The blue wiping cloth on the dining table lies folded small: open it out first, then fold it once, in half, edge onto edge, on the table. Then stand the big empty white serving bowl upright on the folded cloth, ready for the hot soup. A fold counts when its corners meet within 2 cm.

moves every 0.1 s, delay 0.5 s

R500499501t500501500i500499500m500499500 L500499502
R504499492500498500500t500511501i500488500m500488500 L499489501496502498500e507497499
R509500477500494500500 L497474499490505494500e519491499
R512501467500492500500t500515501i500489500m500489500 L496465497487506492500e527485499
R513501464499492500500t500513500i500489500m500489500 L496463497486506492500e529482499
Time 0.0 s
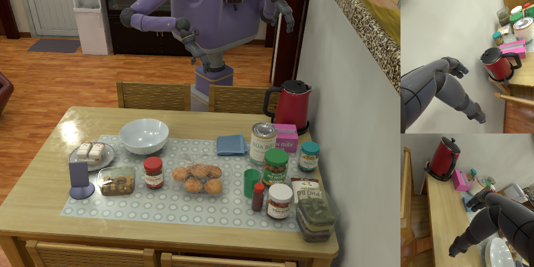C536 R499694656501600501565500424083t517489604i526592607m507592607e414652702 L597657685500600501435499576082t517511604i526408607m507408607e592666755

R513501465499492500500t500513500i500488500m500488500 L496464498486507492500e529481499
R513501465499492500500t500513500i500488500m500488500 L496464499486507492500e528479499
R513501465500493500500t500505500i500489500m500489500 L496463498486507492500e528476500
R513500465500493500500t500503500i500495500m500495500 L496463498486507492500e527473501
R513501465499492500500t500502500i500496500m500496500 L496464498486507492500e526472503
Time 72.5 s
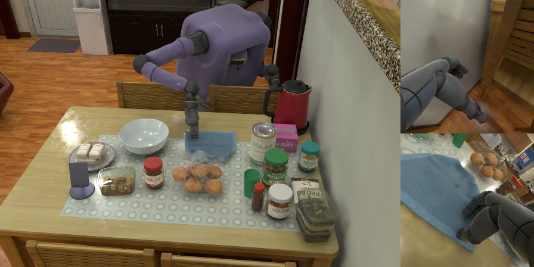C536 R495753603500600501499501400032t517516605i526564606m507564606e430696665 L604782711459584465415479549082t517511604i526408607m507408607e591768809

R491500513
R491500513
R491500513i500499500m500499500
R491501513
R491500513
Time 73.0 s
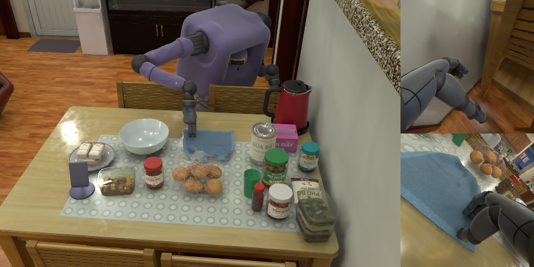C536 R492753607500600500499500400032t517517605i526564606m507564606e426698670 L604782711459584465415479549082t517511604i526408607m507408607e591768809

R492500512t499499501
R495501508
hold
hold
R499499502t499497500i500500501m500500501
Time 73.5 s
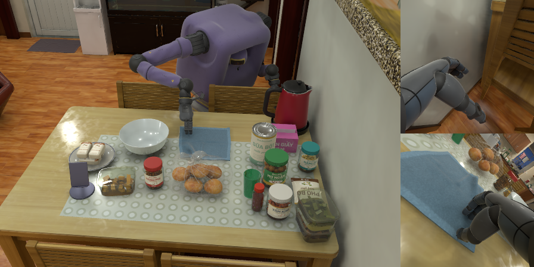C536 R488753612500600500499500400031t517517605i526564606m507564606e423701676 L604782711459584465415479549082t517511604i526408607m507408607e591768808

R502490502499501500500t499494500i500503501m500503501
R506480502498502500500t499494500i500504501m500504501e503505496
R515480502497501501500t500496500i500503500m500503500e507505488
R524486503497501501500t500500499e511500479
R531493504497501500500i500500499m500500499
R533497505497501500500
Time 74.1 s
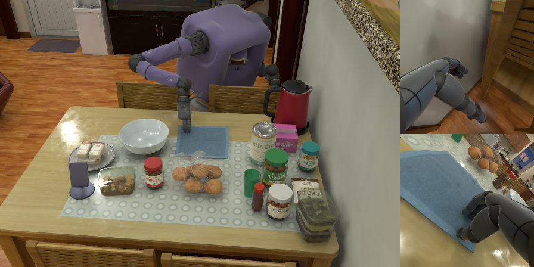C536 R486753615500600500499500400031t517517606i526564606m507564606e421702679 L604782711459584465415479549082t517511604i526408607m507408607e591768808

R527502504497501500500
R519507503
R511512502
R506513501
R503508501
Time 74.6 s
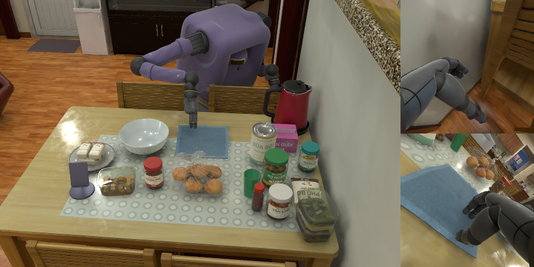C536 R497747616500600495496495400038t516513605i526567607m507567607e428700668 L604782711459584465415479549082t517511604i526408607m507408607e591768808

hold
hold
hold
R500499501
hold
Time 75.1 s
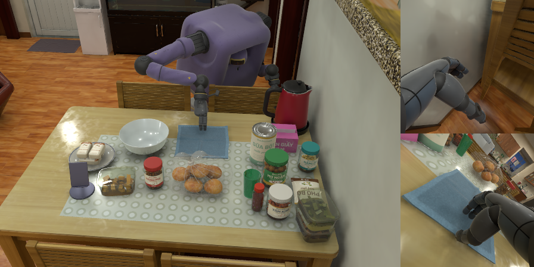C536 R505752616499600493495493400038t516513605i526567606m507567606e433696661 L604782711459584465415479549082t517511604i526408607m507408607e591768809

R500500501
R500500501
R500501501
hold
R499500501t501500501
hold
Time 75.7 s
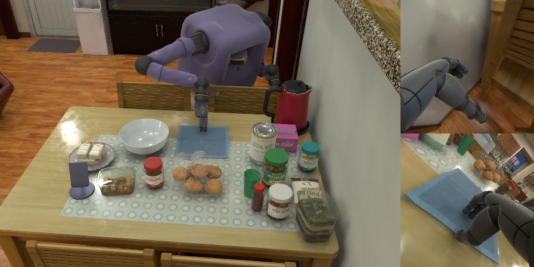C536 R505753616500600493495493400038t516513605i526567606m507567606e433696661 L604782711459584465415479549082t517511604i526408607m507408607e591768809

hold
hold
Rt500505500i500495500m500495500
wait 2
R500500501t500505500i500495500m500495500
Ri500495500m500495500
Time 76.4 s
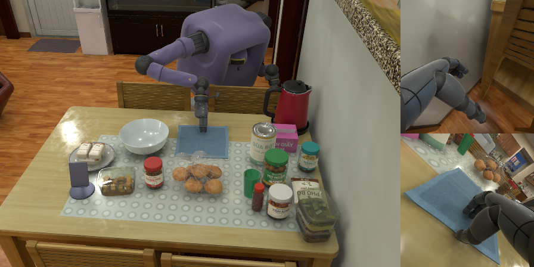C536 R505753616500600494495494400037t517514606i526567606m507567606e433696661 L604782711459584465415479549082t517511604i526408607m507408607e591768809

Rt500505500
Rt501505500i500495500m500495500
Rt500505500i500495500m500495500
Rt500505500i500495500m500495500
Rt500505500i500495500m500495500
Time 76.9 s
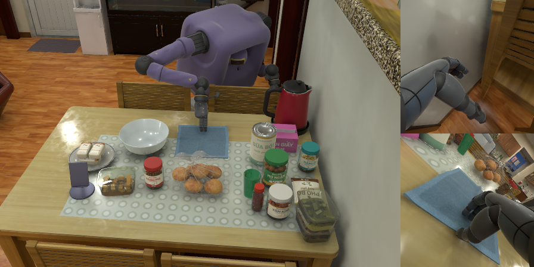C536 R505754616500600494495494400026t516518606i526560606m507560606e433696661 L604782711459584465415479549082t517511604i526408607m507408607e591768808

Rt500506500i500495500m500495500
Rt500506500i500495500m500495500
Rt500506500i500495500m500495500
Rt500507500i500495500m500495500
Rt501504499i500494499m500494499
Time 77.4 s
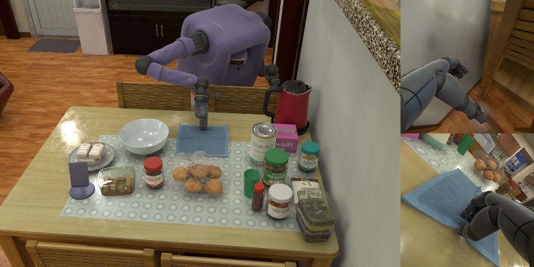C536 R505754616500600493495493400013t516524606i526553606m507553606e433696661 L604782711459584465415479549082t517511604i526408607m507408607e591768808

Rt501503499i500499499m500493499
Rm500493499
hold
hold
Rm500493499
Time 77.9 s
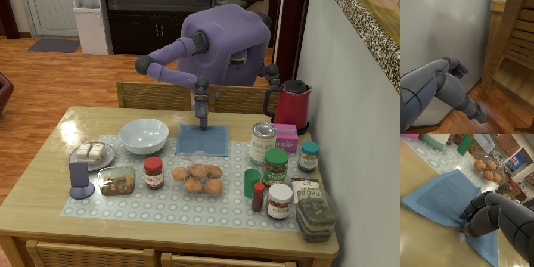C536 R505753616500600493495493400006t516527607i526548607m507548607e433696661 L604782711459584465415479549082t517511604i526408607m507408607e591768809

hold
Rm500495499
Rt502515496i500492496m500495498
Rt503524491i500486492m500491496
Rt504532486i500481489m500488494
Rm500490495
Rt504528487
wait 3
Rt504528487
hold
hold
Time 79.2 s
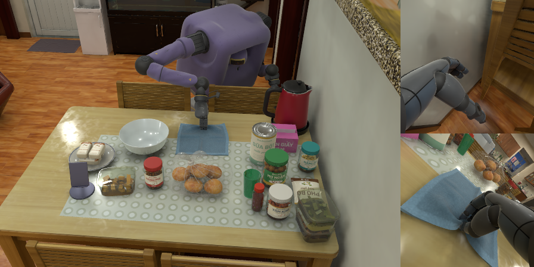C536 R505754616500600493495493400000t516530606i526546606m507546606e433696661 L604782711459584465415479549082t517511604i526408607m507408607e591768809

hold
hold
hold
R499498501
R499489497502500500500
R500480492503500500500
R500474489504500500500
R501475490504500500500
R500484494
R500493499
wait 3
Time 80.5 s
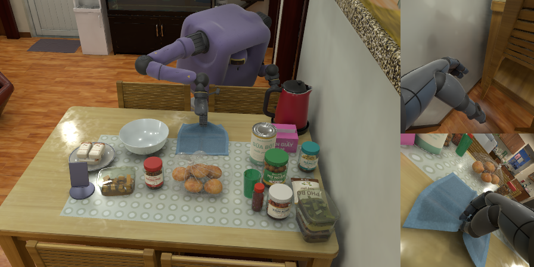C536 R505746612500600498495498400000t516530606i526546606m507546606e433695661 L604782711459584465415479549082t517511604i526408607m507408607e591768809

hold
hold
R501499502
hold
R500499501
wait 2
R500496499501500500500
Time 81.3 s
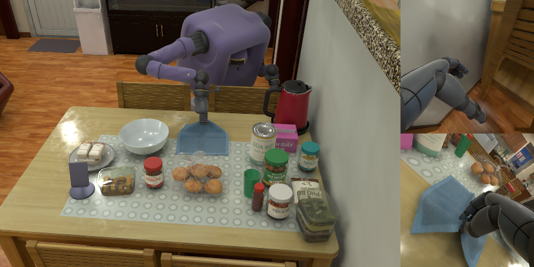C536 R505743611500600499495499400000t516530606i526546606m507546606e433695660 L604782711459584465415479549082t517511604i526408607m507408607e591768809

R499487487505499499500
R498478473510499499500
R497478465513499499500
R498485462513499500500
R498494461512500499500
R498505461511500500500
R497514464509500500500
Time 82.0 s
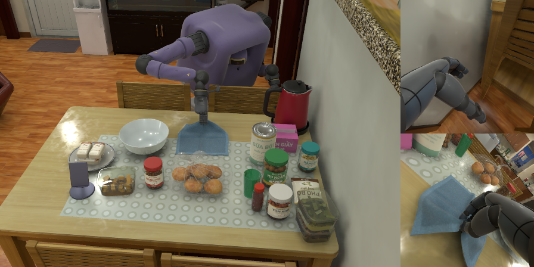C536 R505740607500600505496505400000t516530606i526546606m507546606e435692658 L604782711459584465415479549082t517511604i526408607m507408607e591768809

R498519468507500500500e532495482
R498522475504501500500e528501484
R498522482502501500500e524501487
R498511491e515497493
R499502498
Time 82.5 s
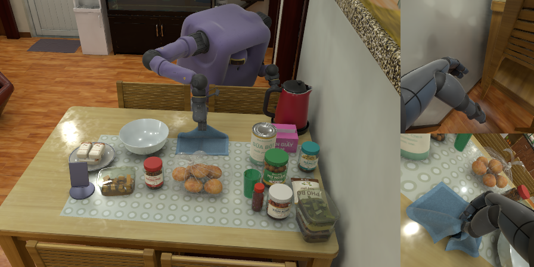C536 R505738587501596528498528404000t516530606i526545606m507545606e449682648 L604782711459584465415479549082t517511604i526408607m507408607e591768809

hold
hold
hold
Rt503520492i500490494m500496498
Rt502504498i500503499m500506500
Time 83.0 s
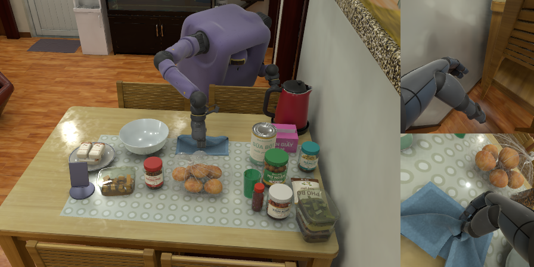C536 R504748576501594535497535406000t516530606i526545606m507545606e459681643 L604782711459584465415480549082t517511604i526408607m507408607e591768809

Rt501493499i500512500m500512500
Rt501490500i500513501m500513501
Rt500489500i500512500m500512500
Rt500494500i500505500m500505500
Rt500499500i500501500m500501500
hold
Ri500499500m500499500
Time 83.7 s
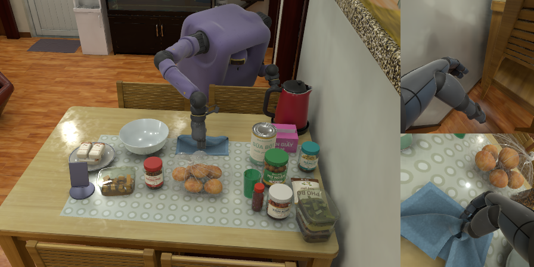C536 R504748576501594534497534406009t517528605i526553606m507553606e459681643 L604782711459584465415479549082t517511604i526408607m507408607e591768809

Ri500499500m500499500
hold
R500496502
R500487503
R501477504
R503474509
R505477514499499500500
R509483523494499500500
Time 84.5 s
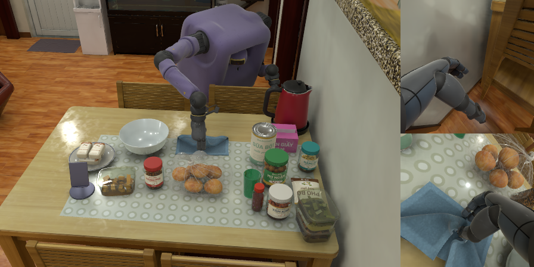C536 R504748576501594534497534406022t517521605i526559606m507559606e459681643 L604782711459584465415479549082t517511604i526408607m507408607e591768809

R514488531490498500500
R517491537488497500500
R519493540487497500500
R519494542487498500500
R518494539488498500500
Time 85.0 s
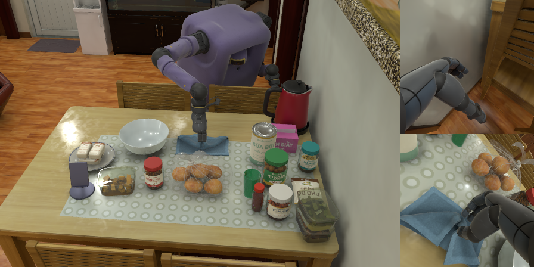C536 R506738580501595532498532405022t517521605i526559606m507559606e453679646 L604782711459584465415479549082t517511604i526408607m507408607e591768809

R511496525493498500500
hold
hold
hold
R492505506498507500500t500504500i500496500m500496500
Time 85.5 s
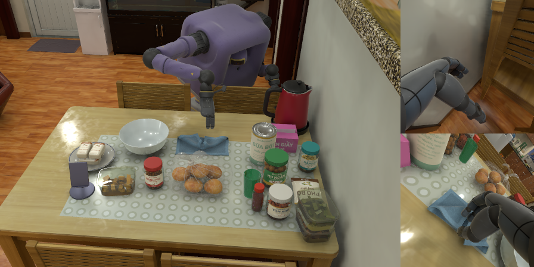C536 R514734600500600509502509400022t517521605i526559606m507559606e443683652 L604782711459584465415479549082t517511604i526408607m507408607e591768809

R485511510495514501500t500506499i500496499m500498499
R482514512494517501500t500504500i500496500m500496500
R482514511495517501500t501507498i500495498m500497499
R484514510495515501500t500500501i500499501m500499501
R488515508495514501500t500505499i500496499m500498500
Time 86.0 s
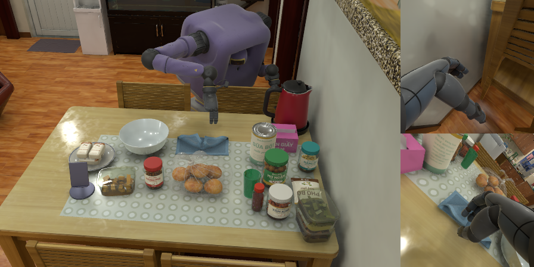C536 R516734604500600505502505400022t517522605i526559606m507559606e442684652 L604782711459584465415479549082t517511604i526408607m507408607e591768809

R492517505497510501500t499496501i500501501m500501501
R495518501499507500500t500498500
R494515497500504500500t500497501e504501497
R493510493500503500500e502503499
R489503488
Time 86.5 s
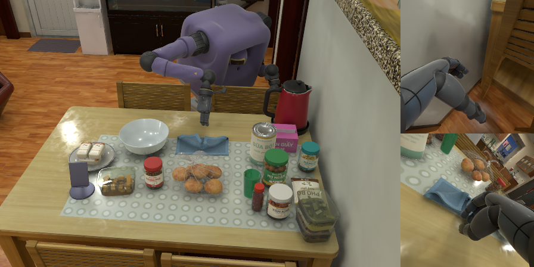C536 R506743609498600495472495404011t517528605i526554606m507554606e441688653 L604782711459584465415479549082t517511604i526408607m507408607e591768809

R487498485
R486496483
R484495482
R484495481
R483495480
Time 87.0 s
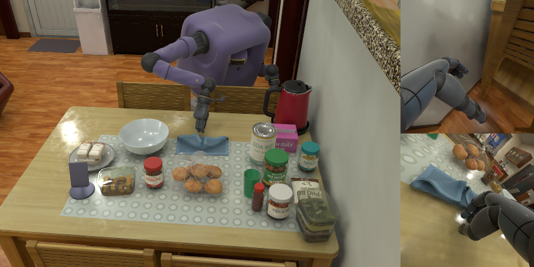C536 R503751607497600494461493408013t517526606i526554607m507554607e441689653 L604782711459584465415479549082t517511604i526408607m507408607e591768808

R483495479
R482494479500500500500
R482494479
R482493479
R483491479
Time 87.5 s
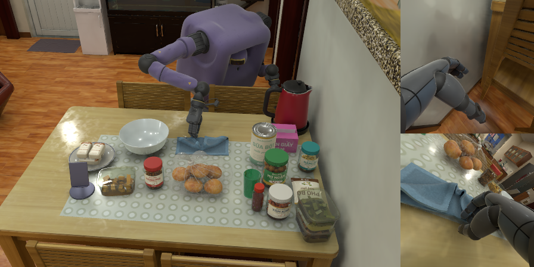C536 R495750596497600494462493408013t517526606i526554607m507554607e437692656 L604782711459584465415479549082t517511604i526408607m507408607e591768809

R484488481
R488480487
R493473493
R500471501500498500500
R507473509501495500500
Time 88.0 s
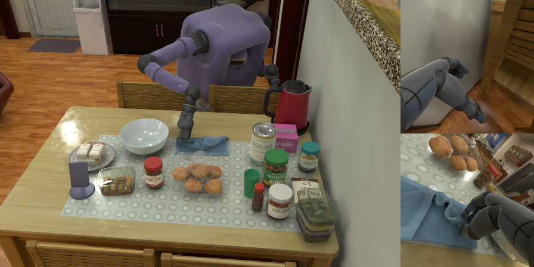C536 R485747584498600494462494408013t517526606i526555607m507555607e436692657 L604782711459584465415479549082t517511604i526408607m507408607e591768809

R513483518501490500500
R518493523501485500500
R520498525501482500500
R521499525501482500500
R521499526501483500500e493504507
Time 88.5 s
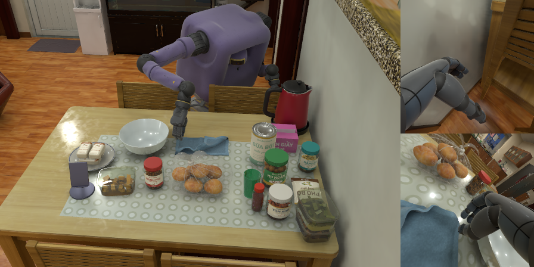C536 R481736579498600494464494407013t517526606i526555607m507555607e435693658 L604782711459584465415479549082t517511604i526408607m507408607e591768809

R520499526501482500500e496505506
R520500526501482500500e497506505
R519499524501484499500e496504505
R512499516501490499500e499501502
hold
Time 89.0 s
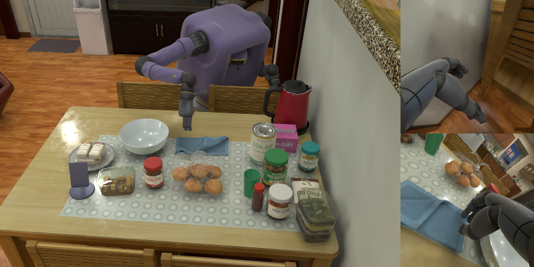C536 R491733591499600495492495400013t517526606i526555607m507555607e431698663 L604782711459584465415479549082t517511604i526408607m507408607e591768809

hold
hold
R500506502499492500500
R501513504498485500500
R501517505498482499500
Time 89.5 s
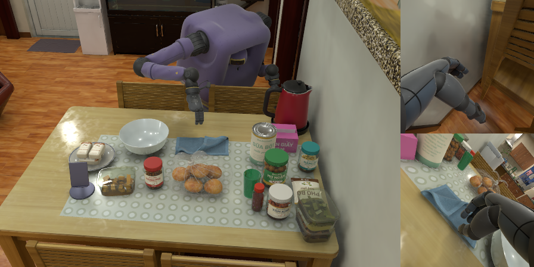C536 R500734602501600497518497402013t517526606i526555607m507555607e430700665 L604782711459584465415480549082t517511604i526408607m507408607e591768809

R501517505498482499500
R501517503499485500500
R502518502499488500500
R502519500500491500500
R503516497500494500500
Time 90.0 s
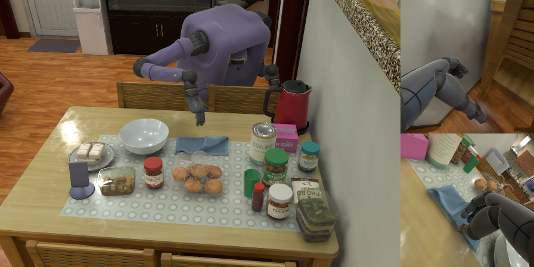C536 R500738602502600495532495405013t517526606i526555607m507555607e428704669 L604782711459584465415479549082t517511604i526408607m507408607e591768809

R508510493
R512504489500499500500
R514499485
R515497483
R517496482499500500500
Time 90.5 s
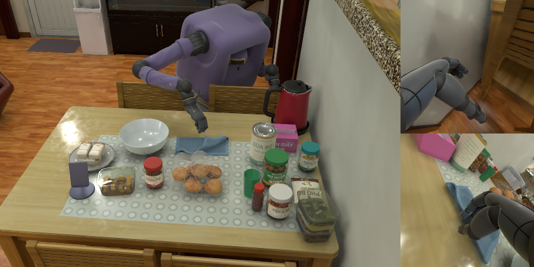C536 R501749602503600495553494416013t517526606i526555607m507555607e427706670 L604782711459584465415479549082t517511604i526408607m507408607e591768809

R518495481
R518494481e526475478
R519494480e527477479
R519494480e529480480
R519493480
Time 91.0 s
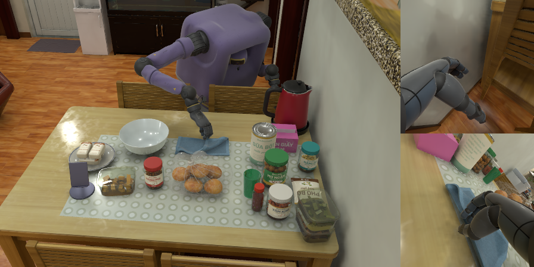C536 R507751596504600495555494417013t517526606i526555607m507555607e433698662 L604782711459584465415479549082t517511604i526408607m507408607e591768809

R519492479
R519489480
R516484483
R513479487499500500500
R505471495
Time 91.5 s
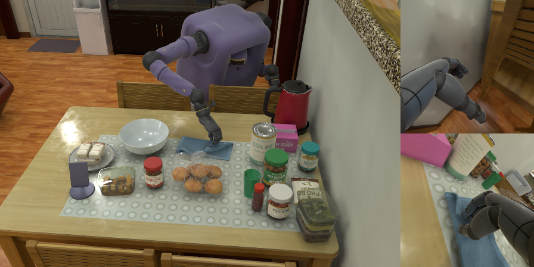C536 R519749583504600495555494417013t517526606i526555607m507555607e449683648 L604782711459584465415479549082t517511604i526408607m507408607e591769809

R496464503500501500500
R481466510501506500500
R468472515501510500500
R459476518502513500500
R455478520502514501500
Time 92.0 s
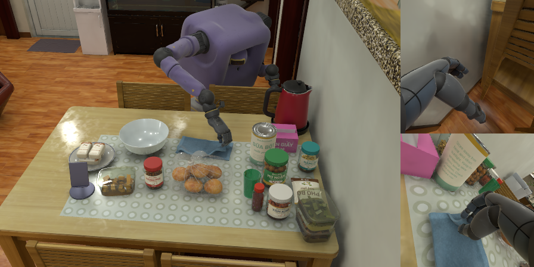C536 R528742574503600495555494417013t517526606i526555607m507555607e459676644 L604782711459584465415479549082t517511604i526408607m507408607e591769809

R454478520502515501500
R455478520502515501500
R455478520502515501500
R454478519503515501500e488529514
R453477519503515501500e491523513
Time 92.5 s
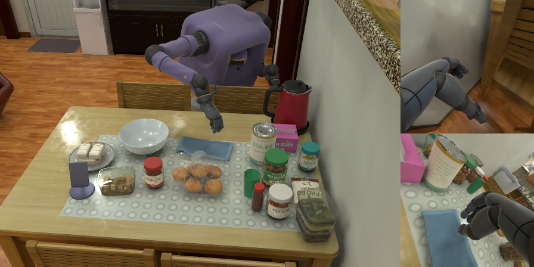C536 R515727579503600496544495410013t517526606i526555607m507555607e446679651 L604782711459584465415479549082t517511604i526408607m507408607e591769809

R456478519502514501500e493517511
R473486512501508501500e497510506
hold
hold
R500499501
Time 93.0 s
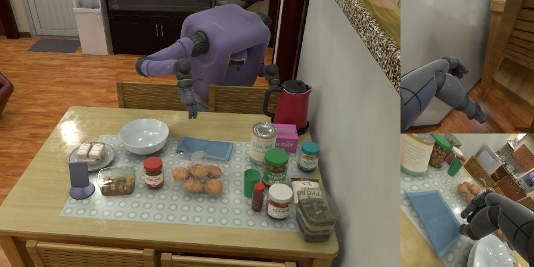C536 R487714589501600499514499401013t517526606i526555607m507555607e432701663 L604782711459584465415479549082t517511604i526408607m507408607e591768809

R500501499501501500500t500495500i500505500m500505500
R503512489503506500500t500487500i500513500m500513500
R507525479505510500500
R508532474505512500500
R507533473505513499500
